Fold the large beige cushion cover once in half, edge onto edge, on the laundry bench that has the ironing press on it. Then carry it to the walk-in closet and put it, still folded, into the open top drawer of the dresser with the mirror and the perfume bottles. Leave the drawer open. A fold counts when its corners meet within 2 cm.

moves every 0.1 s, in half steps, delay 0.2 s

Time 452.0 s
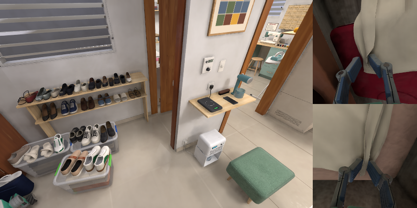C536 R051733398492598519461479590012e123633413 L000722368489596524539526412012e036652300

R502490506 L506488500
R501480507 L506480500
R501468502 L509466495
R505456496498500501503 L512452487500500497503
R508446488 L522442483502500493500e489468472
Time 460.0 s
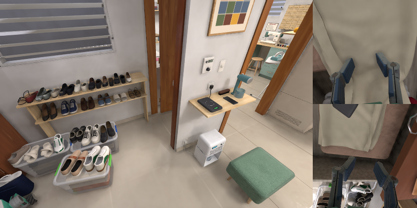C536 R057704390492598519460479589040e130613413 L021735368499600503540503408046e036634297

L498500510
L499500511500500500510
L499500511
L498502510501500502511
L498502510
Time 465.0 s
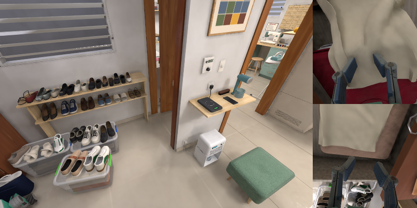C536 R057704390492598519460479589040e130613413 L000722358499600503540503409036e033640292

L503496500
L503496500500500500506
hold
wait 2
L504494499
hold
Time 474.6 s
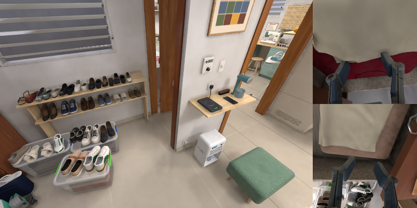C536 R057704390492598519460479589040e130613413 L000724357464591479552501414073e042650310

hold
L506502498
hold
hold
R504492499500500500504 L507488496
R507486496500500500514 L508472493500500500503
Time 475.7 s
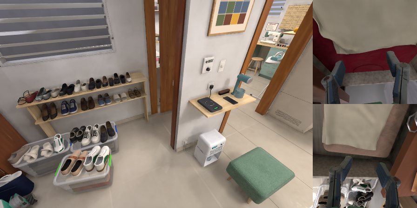C536 R060700388492598519460479589069e132609413 L000714355466592482553503415086e038636302

R515476490500500500519 L518444487523514480510
R516476491 L518444487523514480500e482482439
R516476491500500500514 L518444487524512482508e482490439
R515478493 L516450488521510485500e487496448
R513482494500500500505 L515456490517510486503
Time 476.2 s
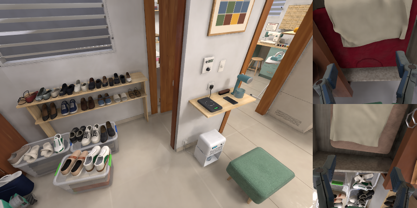C536 R063694385491598519461479590105e135604413 L000699351481598505544513411109e034625283

R510486496 L510470494512508490500
R506490498 L507480496508504493500
R504494499 L507490499505502496500
hold
L503496500
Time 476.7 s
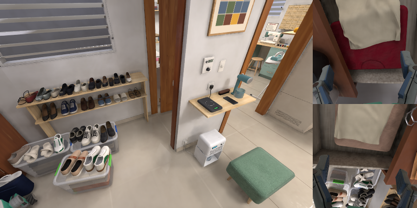C536 R065691384491598519461479590116e137602413 L000691349491598519539521410116e033624276

hold
hold
hold
hold
hold
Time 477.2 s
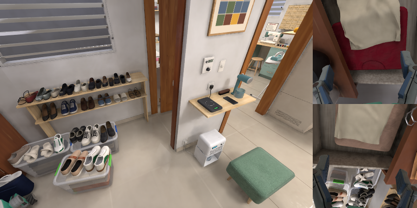C536 R065691384491598519461479590116e137602413 L000691349491598519539521410116e032624276

hold
hold
hold
hold
hold
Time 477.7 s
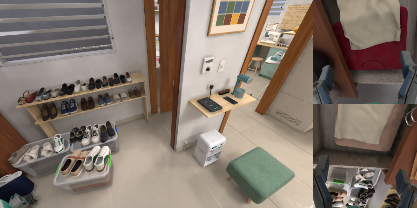C536 R065691384491598519461479590116e137602413 L000691349491598519539521410116e032624276

done
